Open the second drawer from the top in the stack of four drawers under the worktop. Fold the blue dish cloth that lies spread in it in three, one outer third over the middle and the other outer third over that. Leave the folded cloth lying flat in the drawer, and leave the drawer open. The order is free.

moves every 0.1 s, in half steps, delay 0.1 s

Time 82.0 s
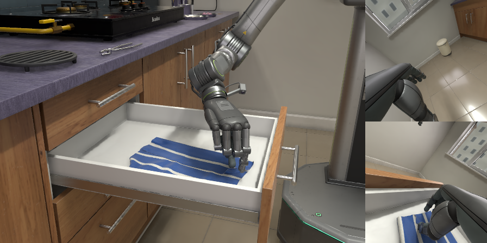C521 R532601440508596474531473409018t518531648i518581649m508552588r489548578l474546571e540554557 L675522347500600500530500595114t518513647i525376648m505375649r485375645l467377622e722529416

R510502479
R507500487
hold
R502486500
R502474502
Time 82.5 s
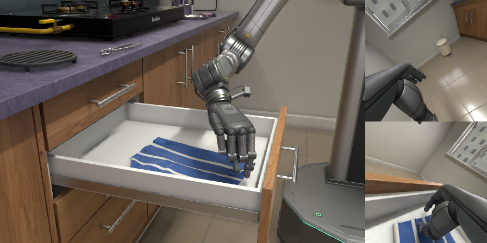C521 R534602435508596474530473409018t518530648i518581649m508552588r489548578l474546571e542556552 L676522347500600500530500595114t518513647i525376648m505375649r485375645l467377622e722529416

R502464502
R502464502
R502474500
hold
hold
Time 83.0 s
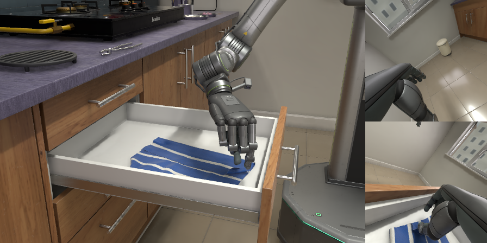C521 R534596435508596474530473409018t518531648i518581649m508552588r489548578l474546571e540554553 L676522347500600500530500595114t518513647i525376648m505375649r485375645l467377622e722529416

hold
hold
R497500512500506500500
R492504523500510500500
R489510531500514500500
R489516531500514500500
